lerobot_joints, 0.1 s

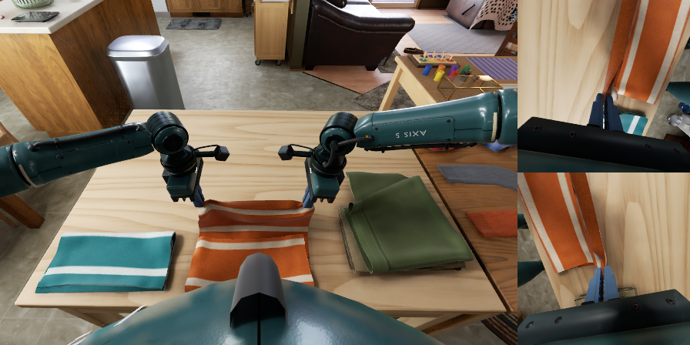R joints 93 32 -118 96 -87 56 -27, 457 -118 931, 0 13 -99, 100 -1 0, 4. L joints 69 39 -86 97 75 -78 -32, 459 145 931, 0 -9 -100, -100 1 0, 4. Torso joints 495. Base. Head 0 48. Camera 108 0 1421, 67 0 -74, 0 -100 0
{"right_j1.pos": 92.7, "right_j2.pos": 31.9, "right_j3.pos": -118.3, "right_j4.pos": 96.5, "right_j5.pos": -86.6, "right_j6.pos": 56.4, "right_j7.pos": -27.4, "right_grip.pos": 4, "left_j1.pos": 69.0, "left_j2.pos": 38.9, "left_j3.pos": -85.9, "left_j4.pos": 97.1, "left_j5.pos": 75.3, "left_j6.pos": -78.4, "left_j7.pos": -32.1, "left_grip.pos": 4, "t1.pos": 494.7, "forward.pos": 0.0, "left.pos": 0.0, "turn_left.pos": 0.0, "pan.pos": 0.0, "tilt.pos": 48.0}

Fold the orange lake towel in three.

{"right_j1.pos": 94.0, "right_j2.pos": 32.9, "right_j3.pos": -119.6, "right_j4.pos": 100.6, "right_j5.pos": -87.9, "right_j6.pos": 55.7, "right_j7.pos": -24.3, "right_grip.pos": 5, "left_j1.pos": 68.6, "left_j2.pos": 40.6, "left_j3.pos": -85.9, "left_j4.pos": 101.3, "left_j5.pos": 74.7, "left_j6.pos": -78.9, "left_j7.pos": -29.6, "left_grip.pos": 5, "t1.pos": 498.5, "forward.pos": 0.0, "left.pos": 0.2, "turn_left.pos": 0.0, "pan.pos": 0.1, "tilt.pos": 47.9}
